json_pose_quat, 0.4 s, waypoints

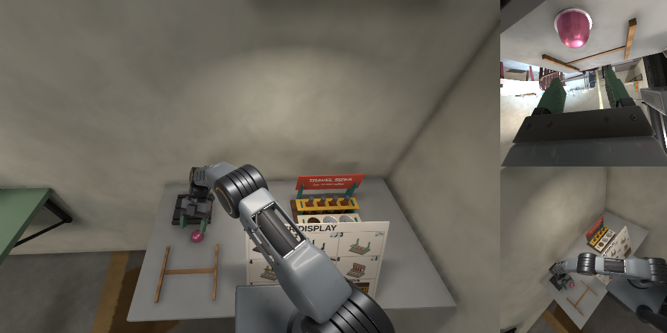R 409 362 877, -66 19 -73, -27 -96 0, 66. Base. Camera 20 165 1619, 68 -2 -73, -3 -100 0
{"arm": {"position": [0.409, 0.362, 0.877], "rotation": [0.051, -0.921, 0.128, 0.364], "gripper": 0.066}, "base": [0.000, 0.000, 0.000]}

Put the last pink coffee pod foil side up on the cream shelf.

{"arm": {"position": [0.411, 0.365, 0.804], "rotation": [0.046, -0.918, 0.125, 0.373]}, "base": [0.000, 0.000, -0.001]}
